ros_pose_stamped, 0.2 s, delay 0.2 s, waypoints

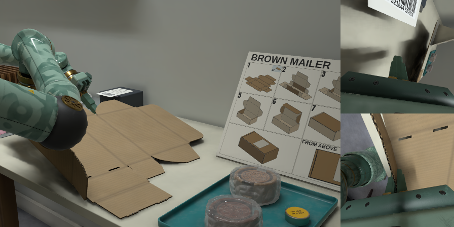R 371 95 875, -5 22 -97, 97 24 0, 3. L 616 373 827, 39 -64 -66, 17 -66 74, 0. Base. Camera 220 -890 1196, 46 84 -28, 88 -47 0
right_pose: {position: {x: 0.3708, y: 0.0953, z: 0.8754}, orientation: {x: -0.611, y: -0.784, z: -0.069, w: 0.088}}
right_gripper: {position: 0.0027}
left_pose: {position: {x: 0.6162, y: 0.3726, z: 0.8266}, orientation: {x: 0.897, y: 0.158, z: 0.151, w: 0.383}}
left_gripper: {position: 0.0000}
base: {forward: 0.0000, left: 0.0000, turn_left: 0.000}

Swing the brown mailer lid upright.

right_pose: {position: {x: 0.3701, y: 0.0958, z: 0.8764}, orientation: {x: -0.609, y: -0.785, z: -0.068, w: 0.089}}
right_gripper: {position: 0.0000}
left_pose: {position: {x: 0.6324, y: 0.3184, z: 0.8066}, orientation: {x: 0.899, y: 0.158, z: 0.150, w: 0.380}}
base: {forward: -0.0001, left: -0.0002, turn_left: 0.000}
